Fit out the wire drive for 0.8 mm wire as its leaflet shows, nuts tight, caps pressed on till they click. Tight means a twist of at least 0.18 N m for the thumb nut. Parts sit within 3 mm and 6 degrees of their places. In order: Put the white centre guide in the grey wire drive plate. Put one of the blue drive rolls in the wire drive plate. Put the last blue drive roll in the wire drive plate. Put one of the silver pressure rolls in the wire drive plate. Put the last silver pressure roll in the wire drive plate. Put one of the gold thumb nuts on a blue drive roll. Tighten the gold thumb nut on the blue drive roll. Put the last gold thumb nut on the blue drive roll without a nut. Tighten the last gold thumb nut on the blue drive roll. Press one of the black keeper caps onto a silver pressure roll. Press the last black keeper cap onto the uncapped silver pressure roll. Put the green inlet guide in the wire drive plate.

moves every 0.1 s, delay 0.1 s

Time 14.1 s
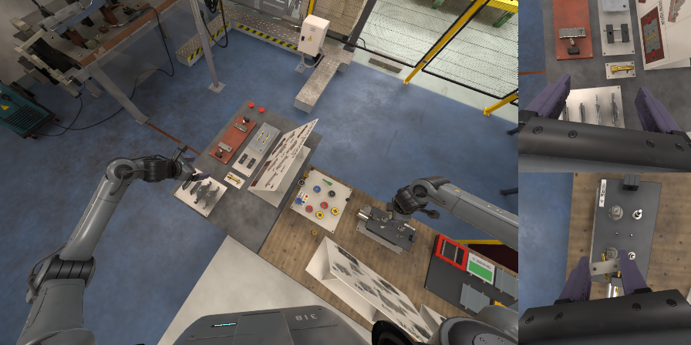C568 R654699274537592485467499406041e644582235 L437672325538584540569503428094e382620230

R518520472499516496500
R510523483500511497500e495511509
R503521494500506498500
R500512500
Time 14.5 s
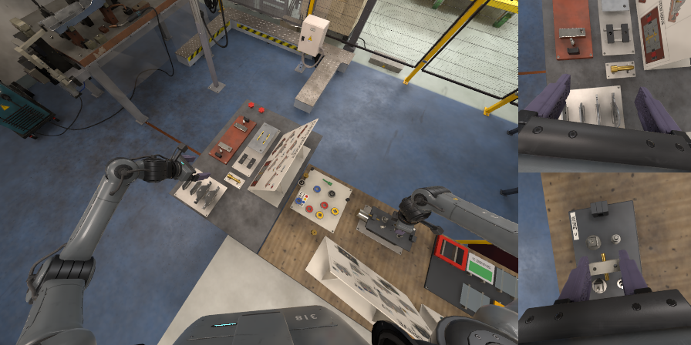C568 R660708264538590477448500414041e642586238 L437672325538584540569503428094e382620230

hold
hold
hold
R499503500
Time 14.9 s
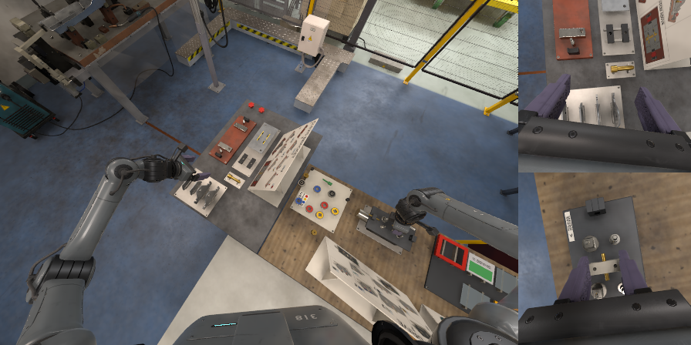C568 R660709264538589476447500415041e642587238 L437672325538584540569503428094e382620230

R499506500
R500507500
R501506500
R500506499
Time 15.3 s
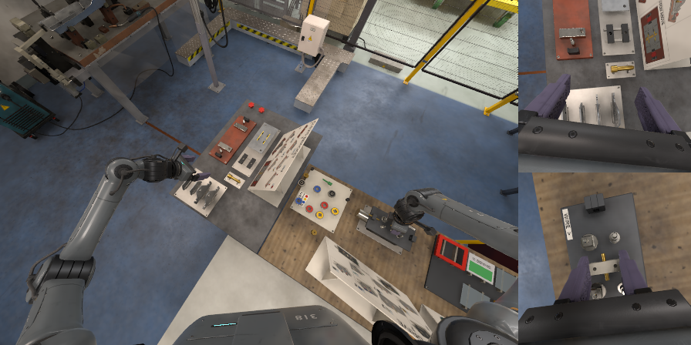C568 R660712264538589476447500415041e641589239 L437672325538584540569503428094e382620230

R500506499
R500506500
R500506500
hold
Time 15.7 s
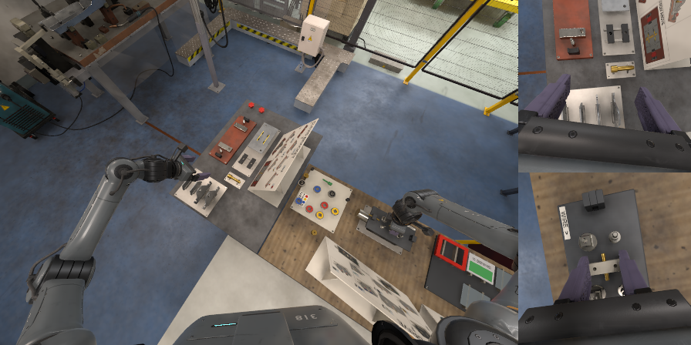C568 R660715264538589476447500415041e640590240 L437672325538584540569503428094e382620230

hold
hold
R500501500500500500514
R500501500500500500508
hold
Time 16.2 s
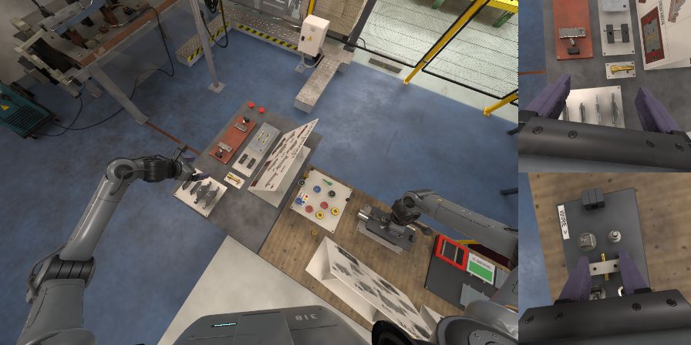C568 R660715264538589476447500415043e640591240 L437672325538584540569503428094e382620230

hold
R501501500
R501501500
hold
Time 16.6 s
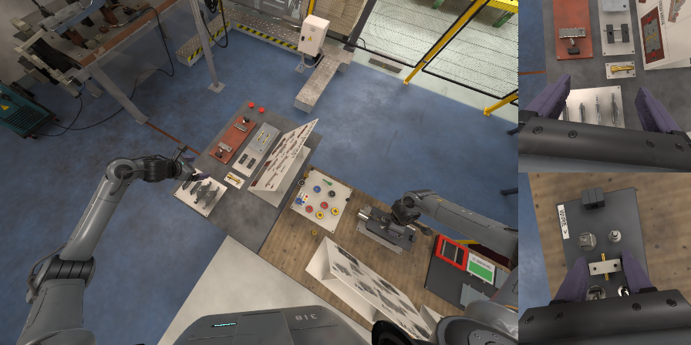C568 R660715264538590476447500415049e640591240 L437672325538584540569503428094e382620230

hold
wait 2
R499490500
R495480502500499500504
R485474510501494502500
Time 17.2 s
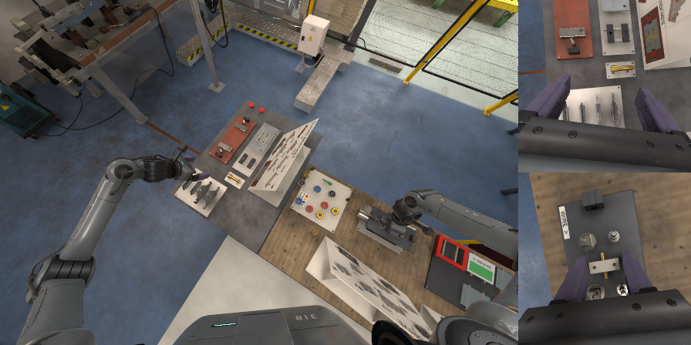C568 R659711264538589477448500415049e642588238 L437672325538584540569503428094e382620230

R471474516500489503500
R461481521500485503500
R455489525500483504500
R453494526500482504500
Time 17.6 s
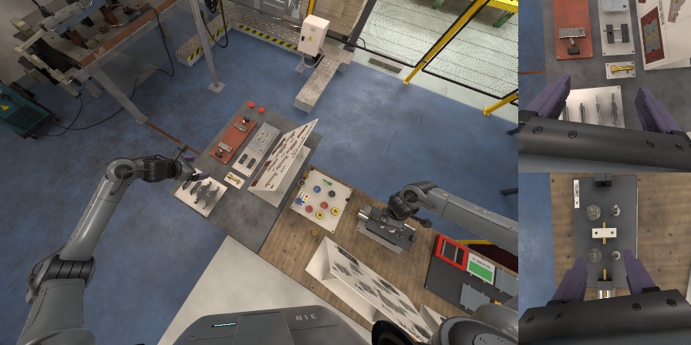C568 R643702273537592486468498405053e642584238 L437672325538584540569503428094e382620230

R455497526501482503500
R457500525501482502500
R458502524500482502500
R458503524501482501500e487511521
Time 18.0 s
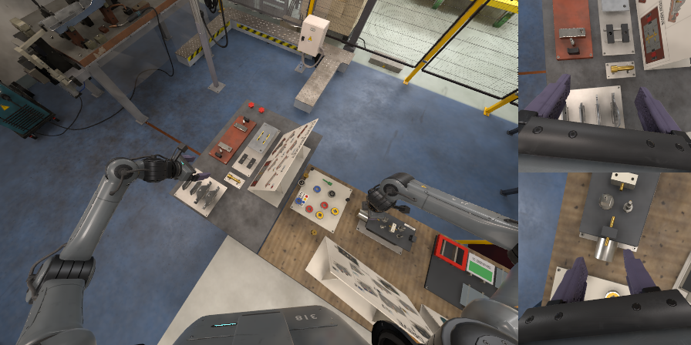C568 R623701284536593497495499400053e638589246 L437672325538584540569503428094e382620230

R459504524501482501500
R459505525501482500500
R460507525501482500500
R459509525501481499500
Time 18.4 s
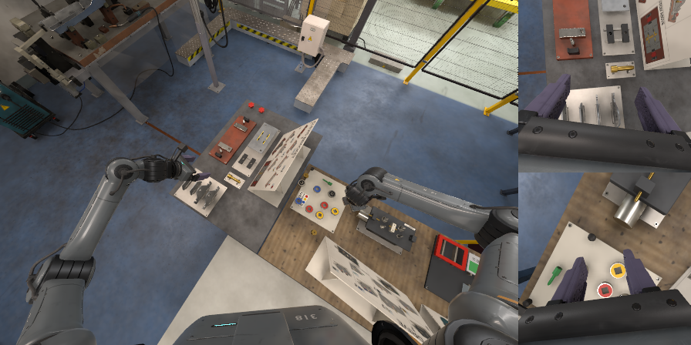C568 R605704295535593509523500403053e631595255 L437672325538584540569503428094e382620230

R459511526501481498500
R458515528502482498500
R459519528502483498500e470515524
R465526527501484498500
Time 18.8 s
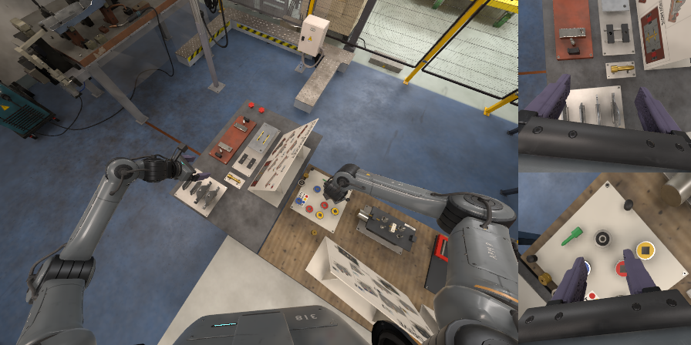C568 R586710307534592520550501413053e618603266 L437672325538584540569503428094e382620230

R473530526501485498500
R487529517501490498500
R499523508501495499500
R503513503
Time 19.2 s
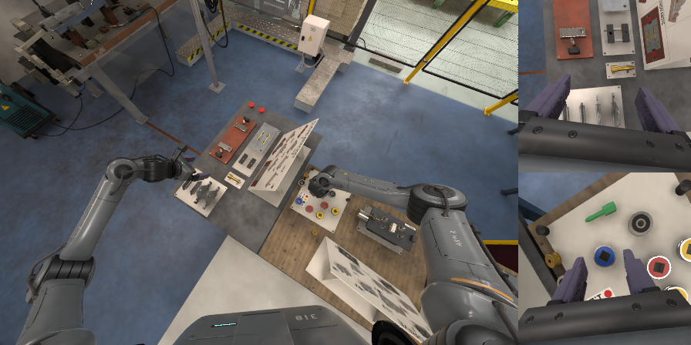C568 R579722316533591526563500422053e608609270 L437672325538584540569503428094e382620230

L500500500
hold
hold
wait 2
R502506502
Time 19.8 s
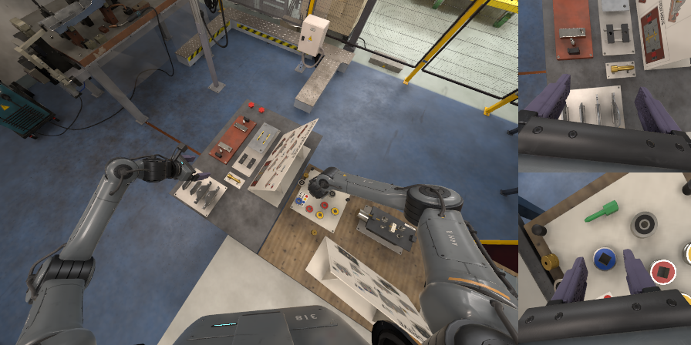C568 R580723316533591527563500422053e608609270 L437672325538584540569503428094e381620230

R503511503
R503513503500501500500
R503512503
R503509502
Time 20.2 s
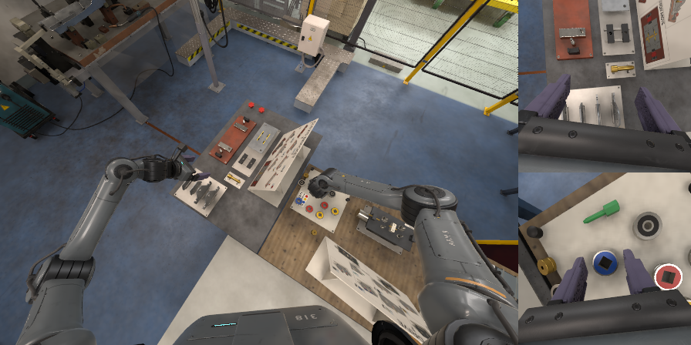C568 R581728317533591526562500422053e605611270 L437672325538584540569503428094e381620230

R502506501
hold
R500501500
R500500500500500500460
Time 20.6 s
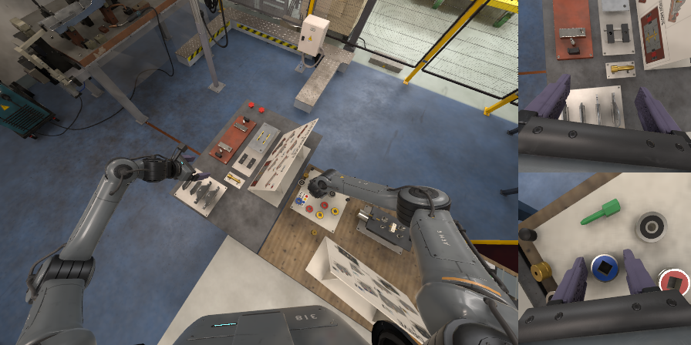C568 R582730318533591526562500422053e605612270 L437672325538584540569503428094e381620230

R500500500500500500460
R500500500500500500460
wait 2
R500500500500500500460
hold
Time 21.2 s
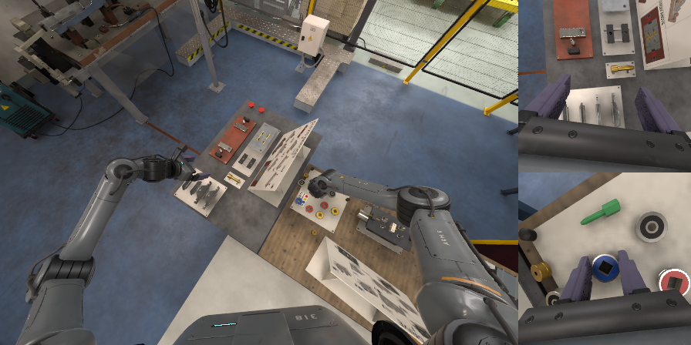C568 R582730318533591526562500422039e605612270 L437672325538584540569503428094e381620230

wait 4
R500489500
R502477499500501500500
R513467494500503500500
R523463487500505500500e531477490
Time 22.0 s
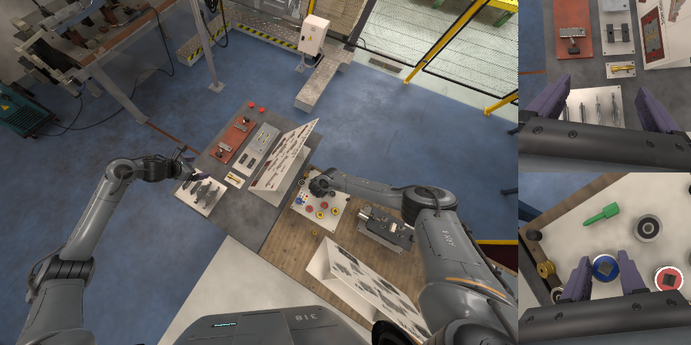C568 R583723317533591526561500421039e611607269 L437672325538583540569503428094e382620230

R533467480499506500500e534475485
R540473477499507500500e535477479
R544480474499508500500e534479475
R545483473500508500500e531479473
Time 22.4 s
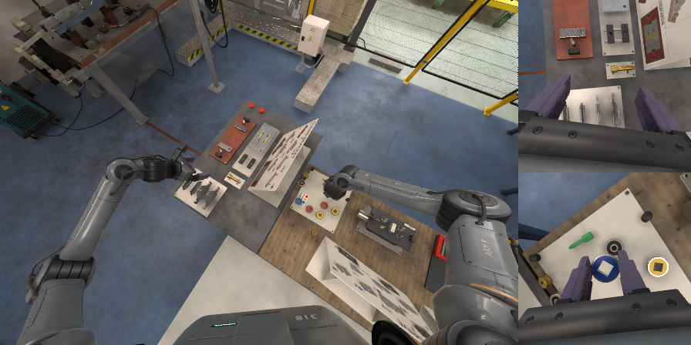C568 R598710308535591522553500415039e626597260 L437673325538584540569503428094e382621230

R545486473500508500500
R546489473499508500500
R547491472500508500500
R547492472500508500500
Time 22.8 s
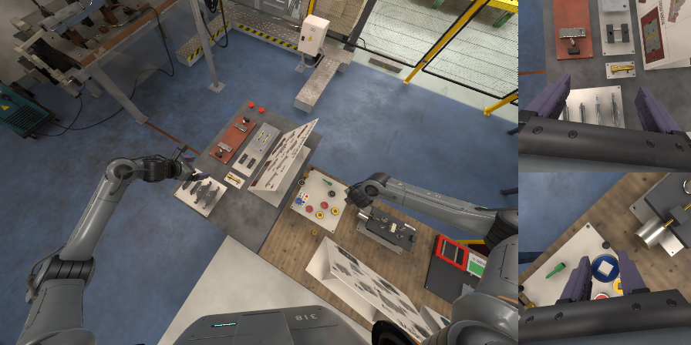C568 R618704296538591517543500409039e638588247 L437672325538583540569503428094e381620230

R547493471500509500500
R546494473500509500500
R547496472500508500500
R547497472500508499500
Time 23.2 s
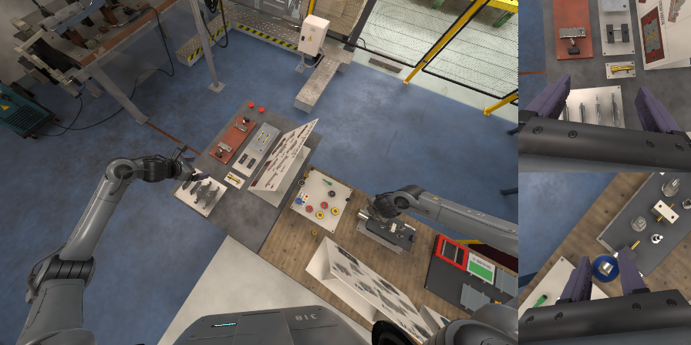C568 R639701283540591512530500405039e645580233 L437672325538583540569503428094e381620230

R547498472500507499500
R547500472500507499500
R547503472500507499500
R542507475501506500500
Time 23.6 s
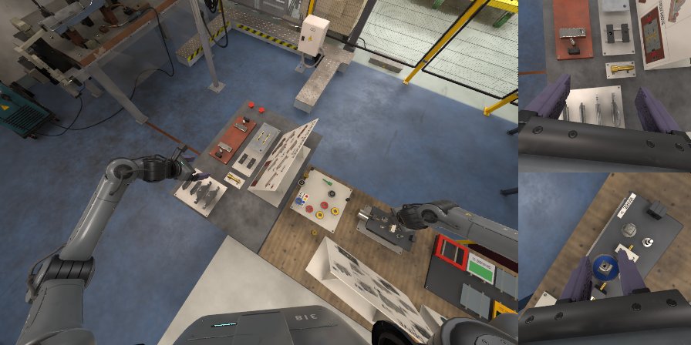C568 R658701272542591508520499402039e647575226 L437672325538583540569503428094e381620230

R528512483
R515514491500501499500
R505510497500501499500
hold
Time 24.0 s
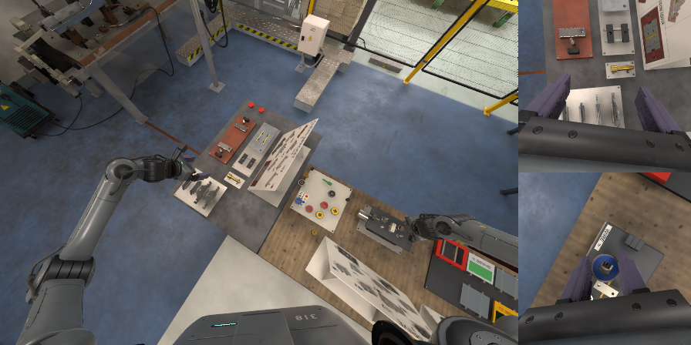C568 R672706264543590506514500401039e647575225 L437672325538584540569503428094e381620230

hold
hold
R500504501
R500508500500501500500
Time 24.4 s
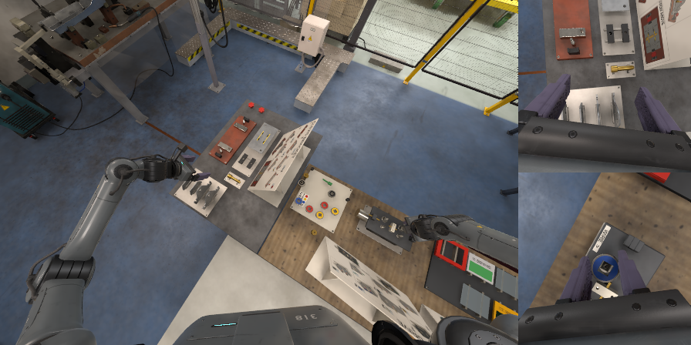C568 R672707264543590506514500401039e647576226 L437672325538584540569503428094e381620230

R499509500
R499508500
R500507500
R500507500
